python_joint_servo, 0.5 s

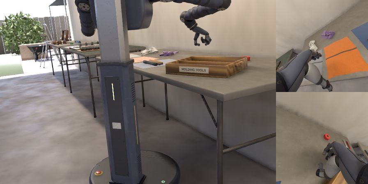R joints 70 53 -89 104 46 -102 127, 515 -341 908, 0 0 -100, 26 -96 0, 17, tips 17 25 106, 17 70 108, 6 44 74, -10 40 66, -21 39 59. L joints 52 28 -5 68 45 -90 -31, 670 350 1022, 0 0 -100, -86 50 0, 96, tips 15 12 123, 21 -106 124, 4 -106 125, -13 -107 122, -28 -104 102. Torso joints 737. Base. Camera -1280 -552 1086, 90 35 -25, 34 -94 -8
right.servo_j([1.230, 0.916, -1.546, 1.817, 0.798, -1.788, 2.216])
right.gripper.move(0.017)
right.move_thumb(0.017, 0.025, 0.106)
right.move_index(0.017, 0.070, 0.108)
right.move_middle(0.006, 0.044, 0.074)
right.move_ring(-0.010, 0.040, 0.066)
right.move_little(-0.021, 0.039, 0.059)
left.servo_j([0.915, 0.482, -0.088, 1.192, 0.791, -1.564, -0.540])
left.gripper.move(0.096)
left.move_thumb(0.015, 0.012, 0.123)
left.move_index(0.021, -0.106, 0.124)
left.move_middle(0.004, -0.106, 0.125)
left.move_ring(-0.013, -0.107, 0.122)
left.move_little(-0.028, -0.104, 0.102)
torso.move(0.737)
base.move(0.000, 0.000, 0.000)

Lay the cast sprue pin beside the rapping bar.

right.servo_j([1.170, 1.133, -1.500, 1.792, 0.815, -1.712, 2.205])
right.move_little(-0.021, 0.039, 0.060)
base.move(0.000, 0.000, 0.001)
